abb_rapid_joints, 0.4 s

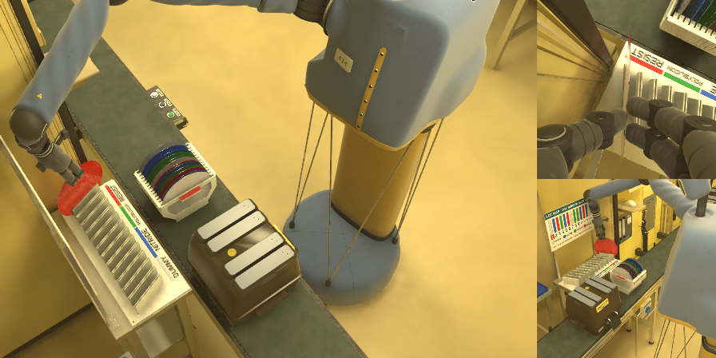R joints 107 39 -132 69 -77 26 14, 849 -525 297, -20 -4 -98, -20 98 0, 0, tips 0 -10 176, 15 9 177, -15 9 178. Torso joints 854. Base. Camera 1188 581 1811, -41 -36 -84, -68 73 2
MoveAbsJ [107.2,39.5,-132.2,69.3,-77.2,25.9,13.6], vmax, fine, tool0;
g_MoveTo 0.0;
Set_thumb [0.0,-10.3,176.0];
Set_index [15.2,8.9,177.5];
Set_middle [-15.2,8.5,177.8];
Set_torso [853.6];
Set_base [0.0,0.0,0.0];

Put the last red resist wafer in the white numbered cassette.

MoveAbsJ [109.2,39.9,-131.7,69.4,-79.3,27.0,12.4], vmax, fine, tool0;
g_MoveTo 0.5;
Set_thumb [0.0,5.3,168.3];
Set_index [15.2,-2.1,172.4];
Set_middle [-15.2,-3.5,171.8];
